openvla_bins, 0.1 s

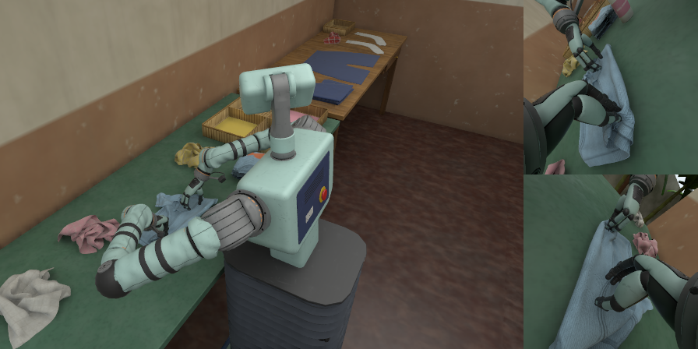R -265 119 1476, -2 80 60, -80 35 -49, 35, tips 12 15 104, 18 64 105, 3 63 105. L -349 220 1345, -2 80 60, -29 57 -77, 0, tips 12 -32 105, 19 -43 106, 5 -37 103. Base. Camera 1016, 2 -80 -60

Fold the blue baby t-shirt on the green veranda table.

128 129 129 128 126 127 112 128 128 128 128 128 128 128 128 128 128 128 128 128 128 128 0 128 128 128 128 128 128 128 128 128 128 128 128
